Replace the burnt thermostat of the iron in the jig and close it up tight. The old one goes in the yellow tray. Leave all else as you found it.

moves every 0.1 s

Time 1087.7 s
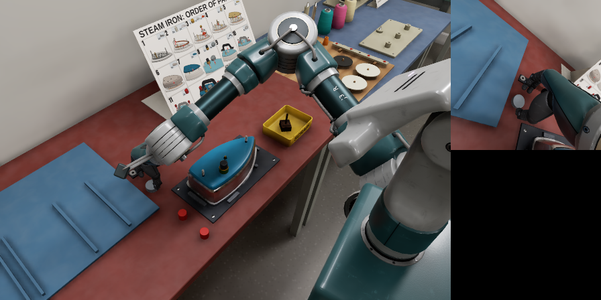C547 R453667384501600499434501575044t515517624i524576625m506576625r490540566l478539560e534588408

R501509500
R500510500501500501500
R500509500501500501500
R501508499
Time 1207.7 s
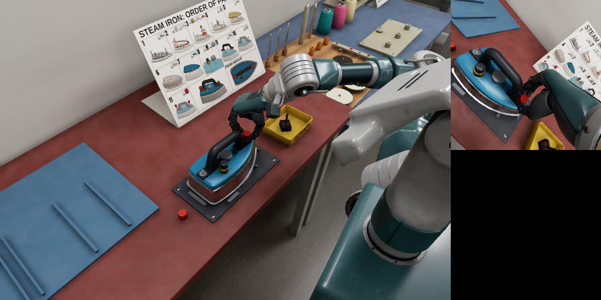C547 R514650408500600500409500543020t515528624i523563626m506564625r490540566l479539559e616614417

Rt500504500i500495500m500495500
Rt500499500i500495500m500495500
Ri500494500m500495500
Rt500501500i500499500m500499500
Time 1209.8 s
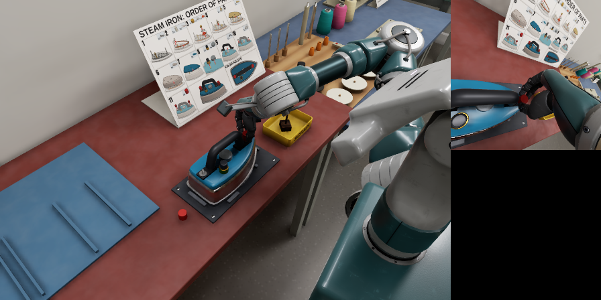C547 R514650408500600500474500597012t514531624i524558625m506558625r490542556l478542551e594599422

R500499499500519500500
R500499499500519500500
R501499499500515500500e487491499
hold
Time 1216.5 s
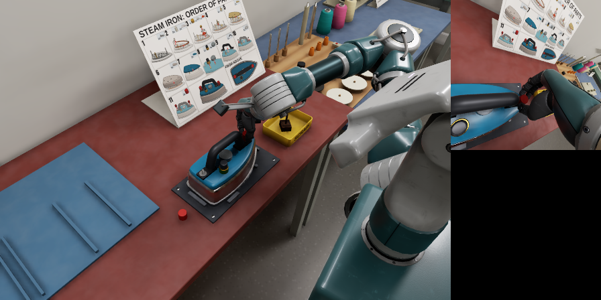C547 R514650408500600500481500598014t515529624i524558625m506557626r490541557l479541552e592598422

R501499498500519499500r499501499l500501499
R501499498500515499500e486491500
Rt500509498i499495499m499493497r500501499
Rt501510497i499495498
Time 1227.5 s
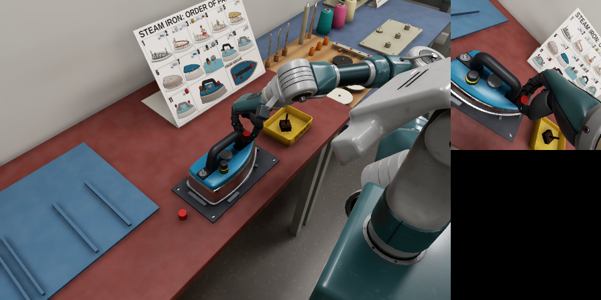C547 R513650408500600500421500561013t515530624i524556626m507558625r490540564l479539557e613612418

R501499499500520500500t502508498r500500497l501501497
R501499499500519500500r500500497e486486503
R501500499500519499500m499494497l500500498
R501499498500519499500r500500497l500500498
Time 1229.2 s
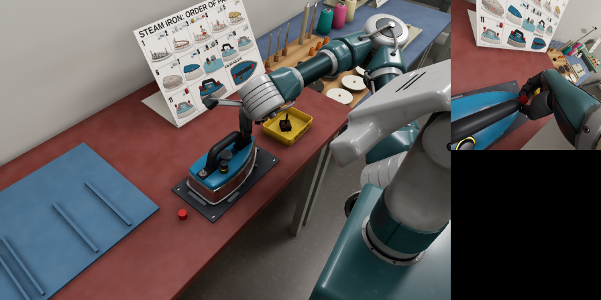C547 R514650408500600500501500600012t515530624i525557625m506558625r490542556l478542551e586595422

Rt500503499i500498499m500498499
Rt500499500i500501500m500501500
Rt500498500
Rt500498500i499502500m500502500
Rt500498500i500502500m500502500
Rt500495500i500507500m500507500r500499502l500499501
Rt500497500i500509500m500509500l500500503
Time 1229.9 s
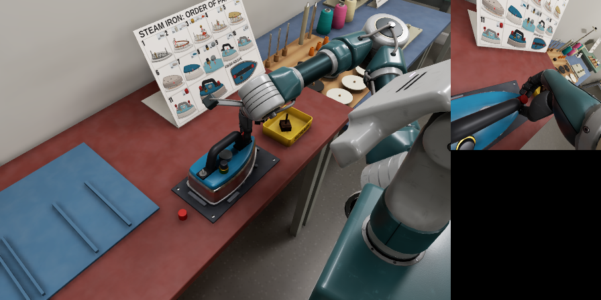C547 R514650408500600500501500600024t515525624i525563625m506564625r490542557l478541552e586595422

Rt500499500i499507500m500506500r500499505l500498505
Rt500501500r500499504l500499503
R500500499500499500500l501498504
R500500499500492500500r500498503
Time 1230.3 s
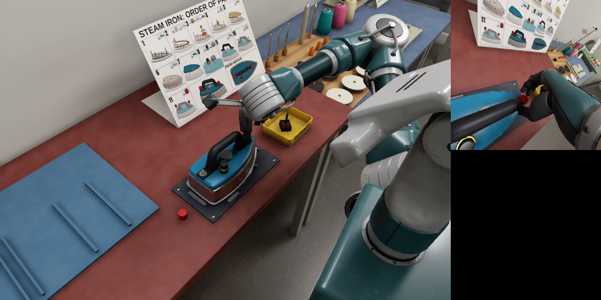C547 R514650408500600500499500600028t515525624i524568625m506568625r490540561l478539557e586595422

R500500498500485500500r500499503l501499503
R500499499500482500500e521507499
R500499499500481500500r500500502
R500499498501481500500r500500502l500500501
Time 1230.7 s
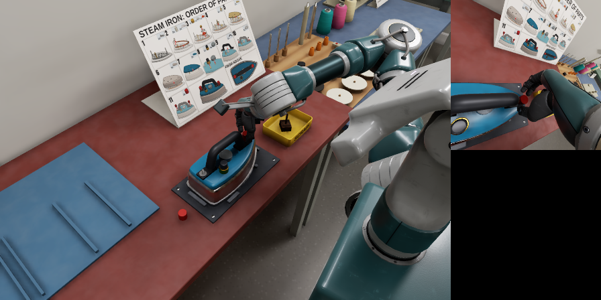C547 R514650408500600500472500596028t515525624i524568625m506568625r490539565l479539559e593598422

R500500498501481500500
R500500498500481500500r500501501
R500500498500481501500
R500499498500481501500
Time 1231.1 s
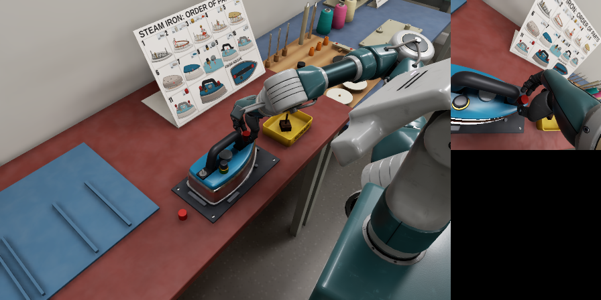C547 R514651408500600500446500584028t515525624i524568625m506568625r490540566l479539560e602604421

R500499499500481500500
R500499499500481500500
R500500499500481500500
R500499498500481500500
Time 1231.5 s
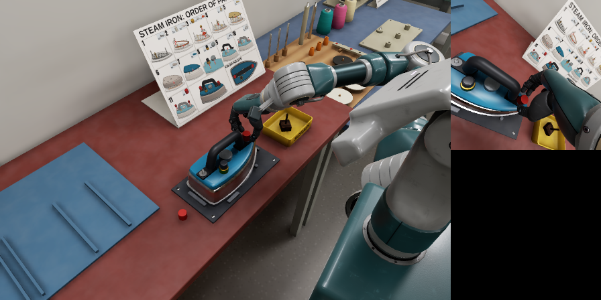C547 R514651408500600500424500565028t515525624i524568625m506568625r490540566l479539560e610609419

R500499498500482500500
R500499499500482501500
R500499499500482501500
R501499499500489500500
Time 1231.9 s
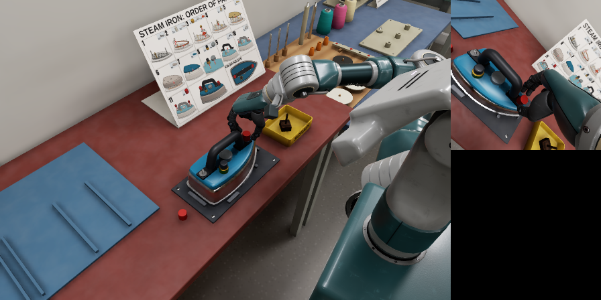C547 R513650408500600500410500543028t515525624i524568625m506568625r490540566l479539560e615614417

hold
hold
Rt500502500i500497500m500497500
Rt500504500i500495500m500495500
Rt500504500i500495500m500495500
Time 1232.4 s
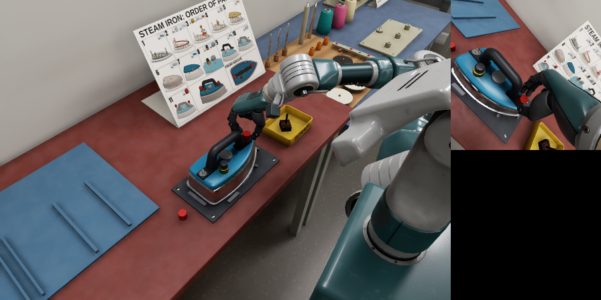C547 R514650408500600500410500543023t515527624i524565626m506565625r490540566l479539560e616614417

Rt500504500i500495500m500495500
Rt500499500i500495500m500495500
Ri500495500m500495500
Ri500494500m500495500
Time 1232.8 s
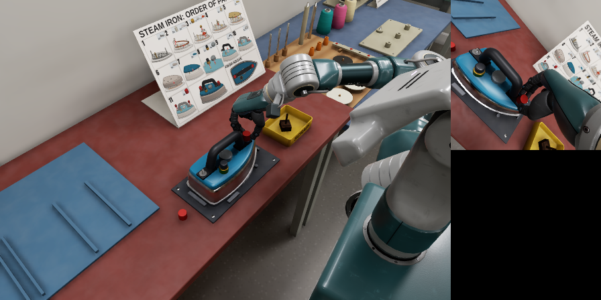C547 R514650408500600500410500543017t515528624i524560626m506559626r490540566l479539560e616614417

Ri500499500m500497500
Rt501505499i499497498m500498498r500500499l500500499
Rt501511498i499495498m500496498r500500497l500500498
R500500498500501500500t501514497i499493498m499495497l501500497
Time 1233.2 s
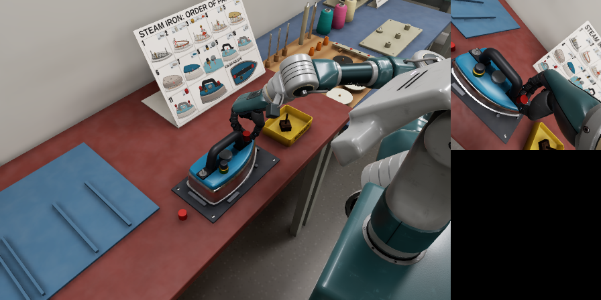C547 R513650408500600500410500543014t515529624i524558625m507558625r490540564l479539558e616614417

R500499498500507500500t501512497m499494497r500500497
R500499498500515500500t502512497i498492497m500493497r500500497l501501497
R500500499500519500500t502508498i499494498m500495498r500500497
R501499499500519500500t502509498r500500497l500500498
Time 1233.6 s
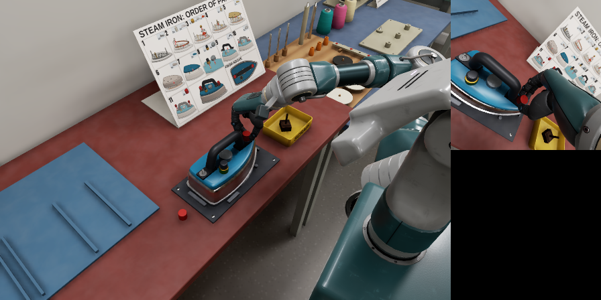C547 R513650408500600500421500562013t514529624i524557625m506558625r490540561l479540555e613612418

R501499498500519500500t502511497m499494498r500500497l500500498e488489504
R500500498501519500500l500500498
R500500498501519500500t502512497i498493497r500501498l500501498
R500500499500519500500t503513497
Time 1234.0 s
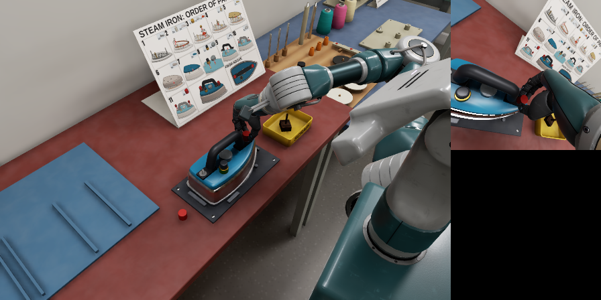C547 R514650408499600500442499581013t514530624i524557625m506557625r490541558l479540552e606607420

R500500499500519499500m500493497r500501499l500501499
R501500498500519499500r499501499l500501499e482485503
R501500498500519500500i499493498m500494497
R500499499500519500500
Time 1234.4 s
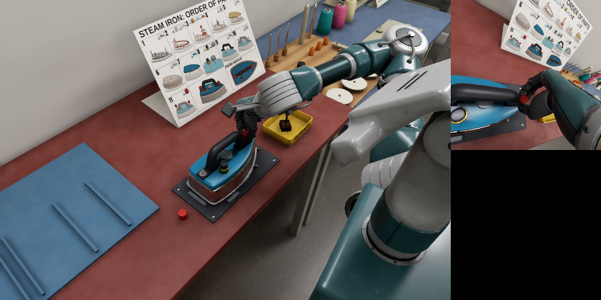C547 R514650408500600500467500595013t515530624i524558625m506557625r490542557l478541551e598601421

R500499499500519500500r500501499l500501499
R500499499500519500500
R500500498500519500500
R500500498500518499500
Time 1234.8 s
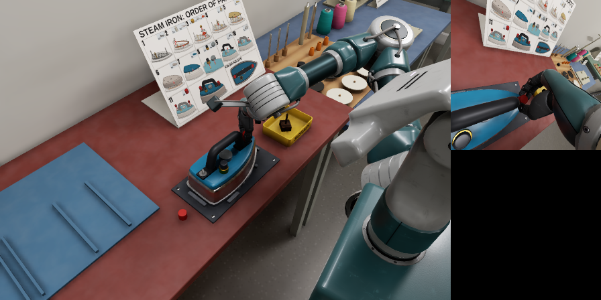C547 R514650408499600500495500600013t514530624i524557625m506557625r490542556l478542551e589596422

R500499499500511499500
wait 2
Rt502510497i499495498m500496498r500501500
Rt501503499i500498499m500499499r500501500
Rt500499500i500501500m500501500r500499500
Rt500499500i500501500m500501500r500499500
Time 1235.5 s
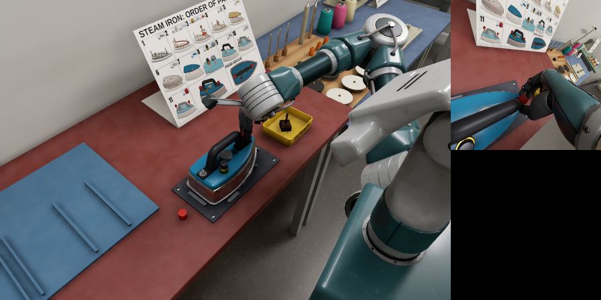C547 R514650408500600500501500600016t514528624i524559626m506558625r490542556l478542551e586595422

Rt500499500i500502500m500502500
Rt500498500i500503500m500503500
R500500498t501495500i500507500m500507500r500500501l500499501
Ri499508500m500508500r500499502l501497503
Rt501498500r500499506l500499504
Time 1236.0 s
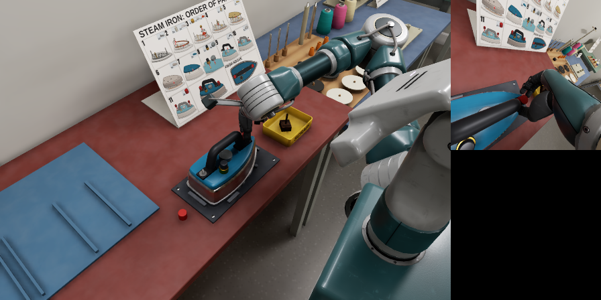C547 R514650408500600500502500600027t515523624i524565625m506565625r490542557l478541552e585595422

Rt500501500r500499504l501498504
R500499499500499500500l501499505
R500499499500492500500r500500502
R500499499500485500500l500501503
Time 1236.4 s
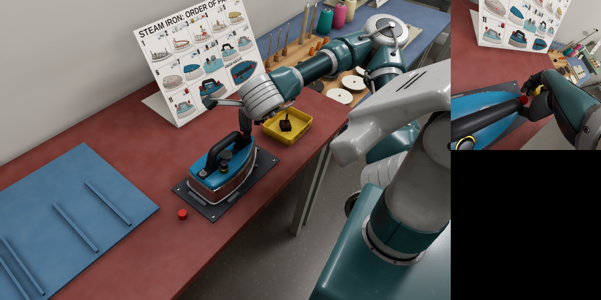C547 R514650408501600500497500600029t515524624i524568625m506568625r490541562l479539558e587596422

R501499499500482501500t500501500r500500502l500500502e522508498
R500500498500481501500r500500502
R500500498501481500500t500501500r500500502
R500500498501481500500r500500502
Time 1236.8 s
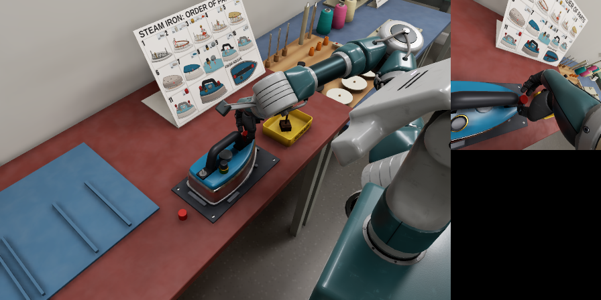C547 R514650408500600500469500595028t515525624i523568625m506568625r490541564l479539559e595599422

R500499498500481501500
R500499498500481501500
R500499499500481500500
R500500499500481500500
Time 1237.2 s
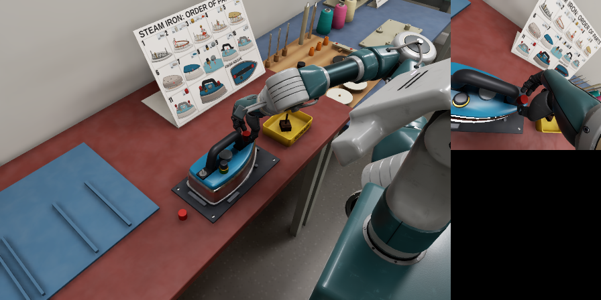C547 R514650408500600500443500582028t515525624i523568625m506568625r490541566l479539559e604605420

R500500498500481500500
R500499498500481500500
R500499498500481500500
R500499499500481501500
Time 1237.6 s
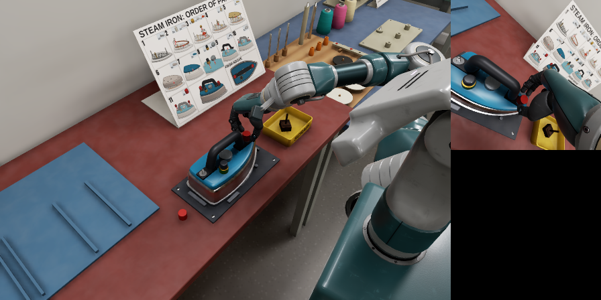C547 R514650408500600500422500563028t515525624i523568625m506568625r490541566l479539559e611610418

R500499499500481501500
R500499498500483500500
R500500498500489500500
hold
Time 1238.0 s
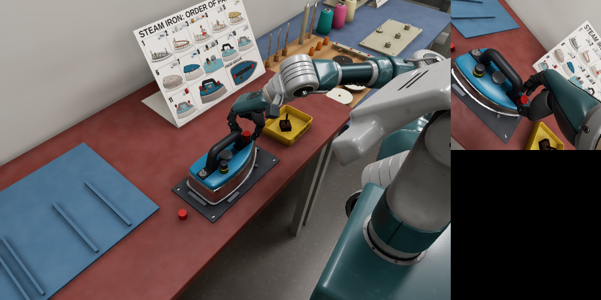C547 R513650408500600500409500542028t515525624i523568625m506568625r490541566l479539559e616614417

hold
hold
Rt500505500i500495500m500495500
hold
Rt500505500i500495500m500495500
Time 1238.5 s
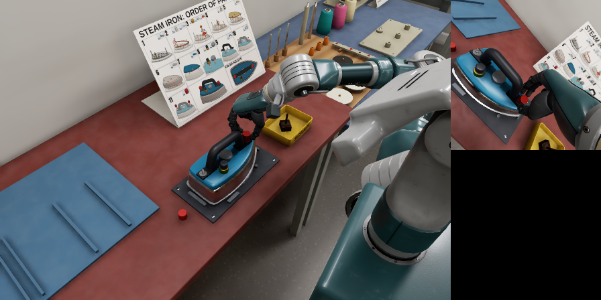C547 R513650408500600500409500542021t515528624i524564625m506564625r490541566l479539559e616614416

Rt500499500i500495500m500495500
Rt500499500i500495500m500495500
Ri500494500m500495500
Ri500494500m500495500
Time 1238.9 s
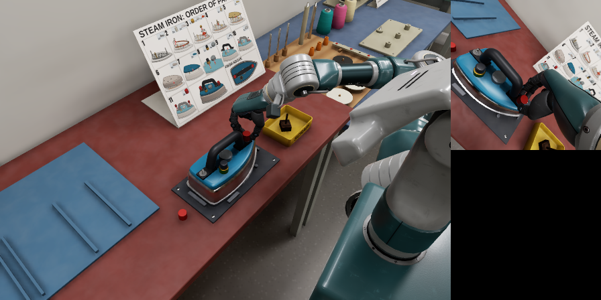C547 R513650408500600500409500542016t515528625i524559626m506559626r490541566l479539559e616614417

Rt500504499i500498499m500499499
Rt501510498i499496498m500497498r500500499l500501499
Rt502516496i498494497m500494497r500500497l501500497
R500499499500504500500t502516495i498493497m500493496l501500497
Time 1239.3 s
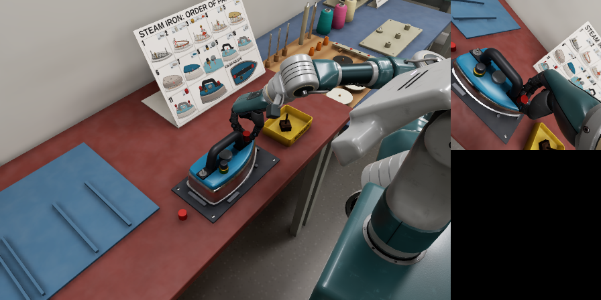C547 R513650408500600500410500543012t515530624i524558625m506558625r490541564l479539558e616614416

R500499499500512500500t501516495i498491497m499491496r500500497l501500497
R500499499500518500500r500500497l500500497
R500499499500519500500
R500499499500519500500m500493497r500500497l500500498
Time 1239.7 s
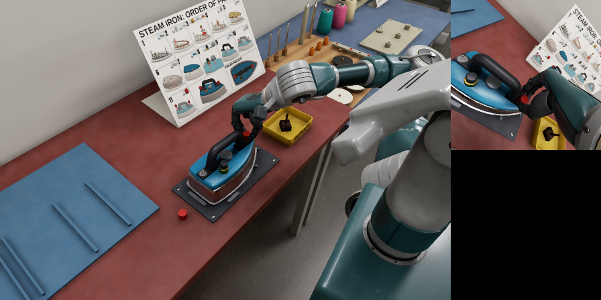C547 R513650408500600500423500564012t514531624i523557625m505557625r490540560l479539554e612611418

R500499499501519500500e487487504
R501499499501519500500i499492497r500501497l500501498
R501498499500519499500
R500499499500519499500
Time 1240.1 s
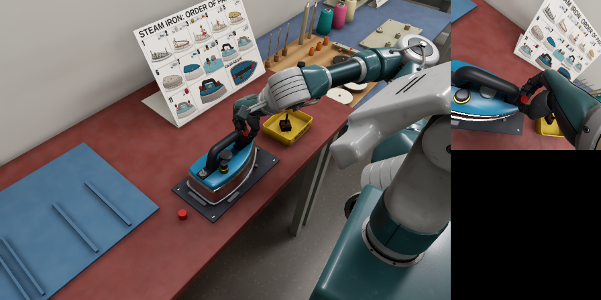C547 R514650408500600500445500583012t514530624i524557625m506557625r490541557l479540552e605606420

R500499499500519500500r499501499l500501499
R501499498500519500500
R501499499500519500500
R501499499500519499500r500501499l500501499
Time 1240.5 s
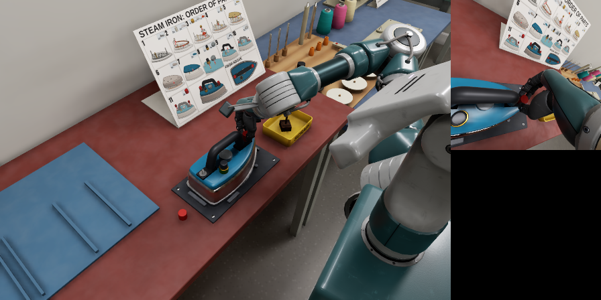C547 R514650408499600500471500596011t514531624i524557625m506557625r490542557l478541551e597600422

R501499499500519499500
R500499499500519500500
R500500499500519500500
R501500499500515500500
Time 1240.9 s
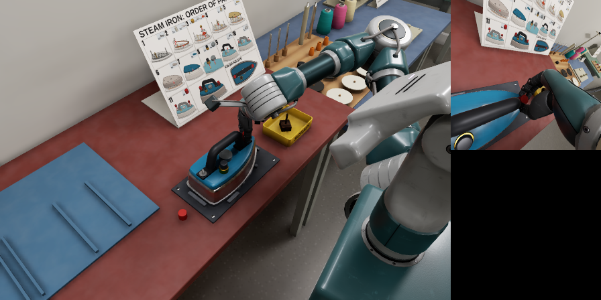C547 R514651408500600500498500600011t514531624i524556625m506557625r490543556l478542551e588596422

hold
hold
R500499499500500499500
hold
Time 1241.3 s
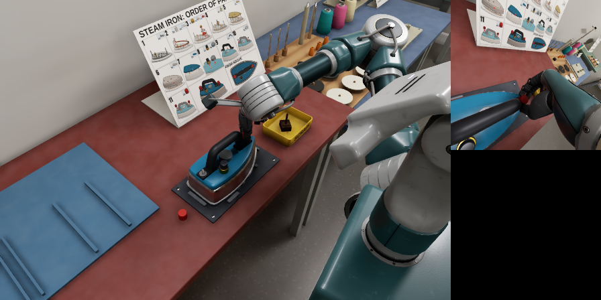C547 R514650408500600500502500600011t514531624i524556625m506557625r490543556l478542551e586595422

Rt503516495
Rt502508498i499496499m500496499
Rt499500500i500500501m500499500
Rt500499500i500501500m500501500
Rt500499500i500502500m500502500
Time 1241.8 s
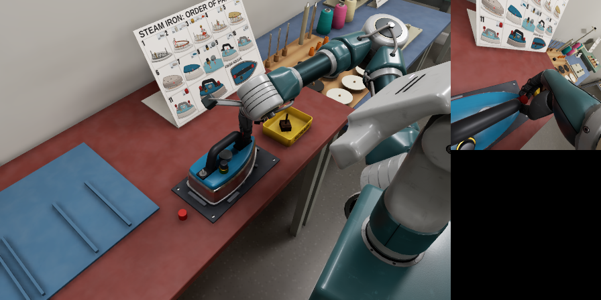C547 R514650408500600500502500600014t514528624i524557626m506558626r490543556l478542551e585595422

Rt500499499i500502499m500503499
Rt500498500i500503500m500503500
Rt501494500i500509500m500508500r500500503l500499503
Rt501496500r500499504
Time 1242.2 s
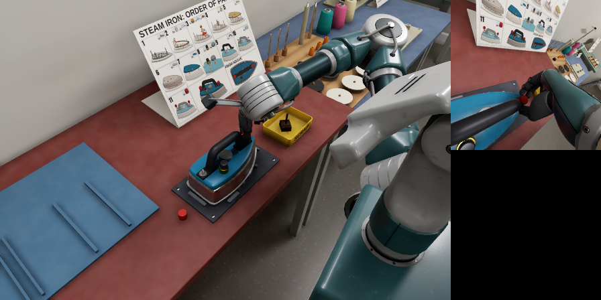C547 R514650408500600500502500600022t514526624i524562625m506563625r490542557l478542551e585595422

Rt501499500r500498507l501498506
Ri499502500l500499503
R500500498500496500500r500500503e506499500
R500500498500488500500r500500502l500500502
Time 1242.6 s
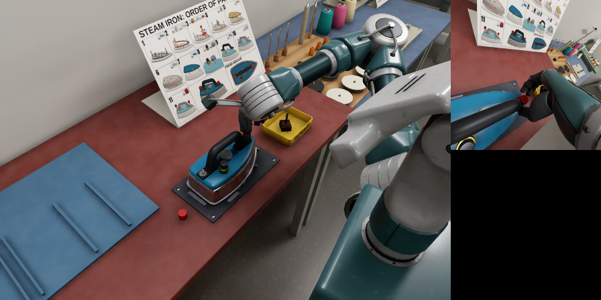C547 R514651408500600500499500600028t515524624i524568625m506567625r490541563l478540556e586595422

R501499498500483501500r500500502
R501499499500481501500t500501500
R500499499501481500500r500500502l501500501
R500500498501481500500
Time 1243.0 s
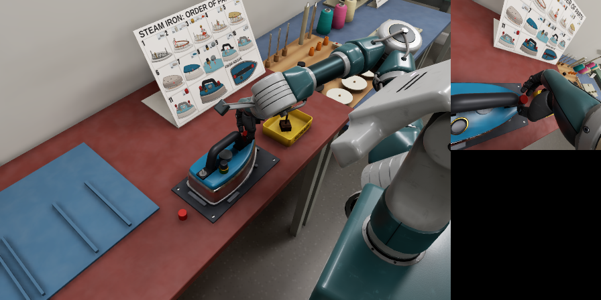C547 R514650408500600500473500596027t515525624i523568625m506567625r490541565l478540558e594599422

R500500498500481500500l500500501
R500499499500481500500l500499501
R500499499500481500500
R500499499500481501500
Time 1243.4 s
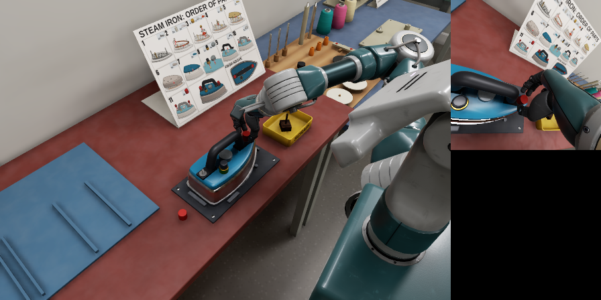C547 R514650408501600500446500584027t515525624i523568625m506567625r490541566l479539559e603605421

R500499498500481501500
R500500498500481500500
R500500499500481500500
R500500499500481500500
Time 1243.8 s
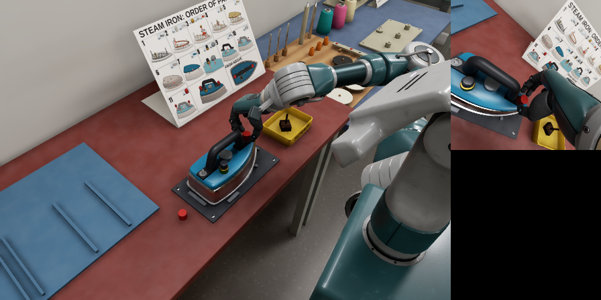C547 R514650408500600500424500565027t515525624i523568625m506567625r490541566l479539559e611610419

R500499498500481500500
R500499498500481500500
R500499498500486501500
R500500499500493501500
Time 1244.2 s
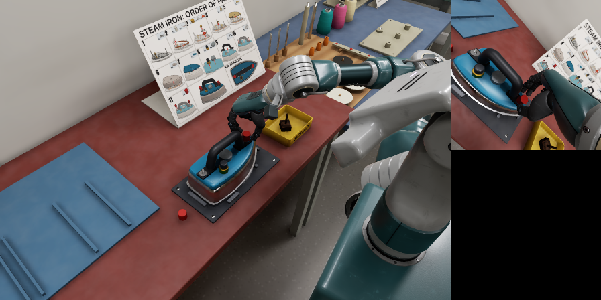C547 R513650408500600500410500544027t515525624i523568625m506567625r490541566l479539559e615614417

hold
hold
hold
Rt500505500i500495500m500495500
hold
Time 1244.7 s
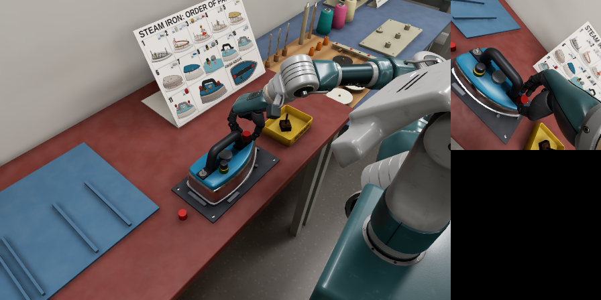C547 R513651408500600500409500542022t515528624i523565626m506565625r490541566l479539559e616614416

Ri500494500m500495500
Rt500499500i500494500m500495500
Ri500494500m500495500
Ri500494500m500495500
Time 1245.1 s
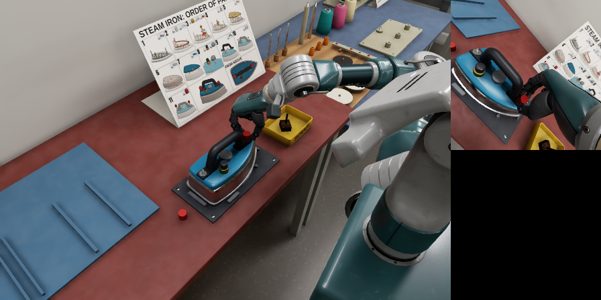C547 R513651408500600500409499542017t515527624i524558626m506559626r490541566l479539559e616614416

Ri500497500m500495500
Rt500505499i500497499m500499499r500500499
Rt501512497i499495497m500497497r500500497l500501498
Rt501517495i498493496m500494496l501500497
R501499498500505500500i498492497m500493497r500500497l501501497
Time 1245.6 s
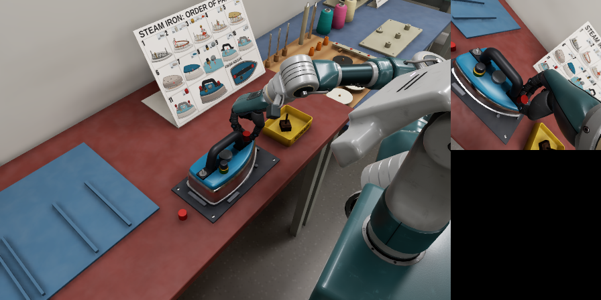C547 R513651408500600500409500542013t515530624i524557625m506558625r490541564l479539558e616615416

R500499499500512500500t501512497i499493498m500494498r500500497l501501497
R500499499500517500500t501509498i499493498r500500497
R501499499500519500500i499494498r500500497l500500498e490489503
R501499499500519500500r500500497l500500498
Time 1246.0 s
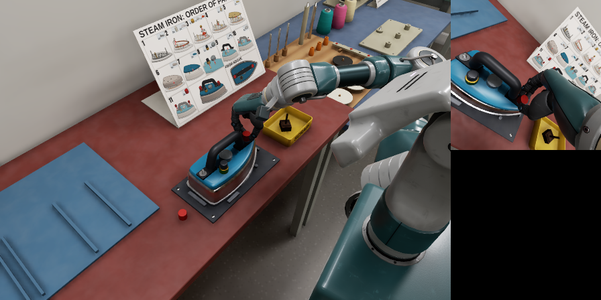C547 R513651408499600500421500561013t514530624i524557625m507558625r490541561l479540554e612611418

R501499499500519499500t502511497l500500498
R501499499500519499500r500501497l500501498
R500498499501519500500
R500498499500519500500l500501499
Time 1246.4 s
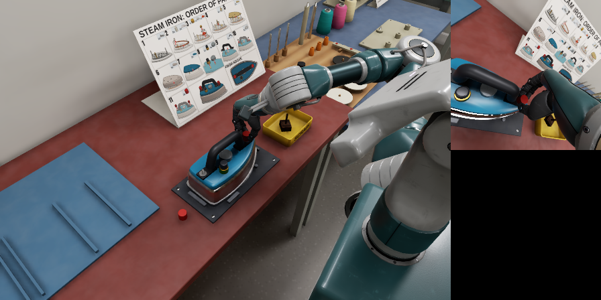C547 R514651408500600500442500581013t515530624i524557625m507558625r490541557l479541552e605606420

R501499499500519500500
R501499499500519500500r499501499l500501499
R500499499500519499500
R500499499500519499500
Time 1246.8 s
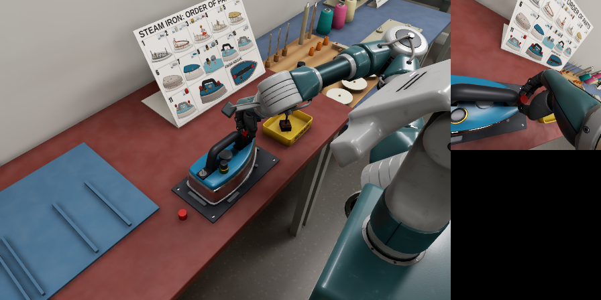C547 R514651408500600500467500594013t515529624i524557625m507558625r490542556l478542551e597601422

R500498498501519500500e480486501
R501498498500519500500
R500498498500519500500
R500499498500515500500
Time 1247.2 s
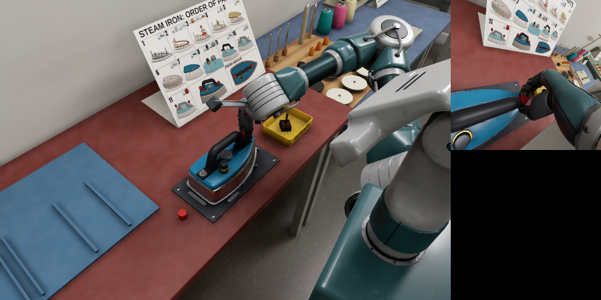C547 R514651408500600500496500600013t514529624i524557625m507558625r490542556l478542551e588596422

hold
Rt504513497i498493498m499493497r500501500
Rt504514496m499493496
hold
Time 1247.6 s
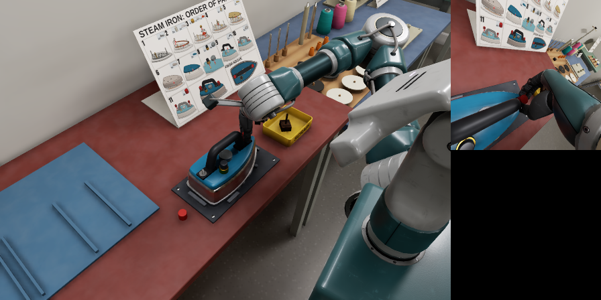C547 R514651408500600500502500600012t515530624i524557626m506558625r490543556l478542551e586595422

Ri498492497
Rt503514496
R500498499
R500497499
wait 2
Rt501507498i499496498m500497498
Rt500501500i501500500m500499500
Rt500499500i500501500m500501500
Rt500499500i500502500m500501500
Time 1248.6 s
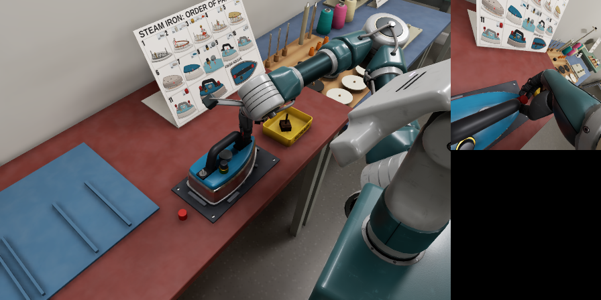C547 R514650408500600500501500600015t514528624i524558626m506559625r490543556l478542551e586595422

R500499498t501498500i499502500m500502500
Rt501498500i500503500m500503500
Rt500495500i500509500m500508500r500499502l500498503
Rt500496500r500498506l500499503
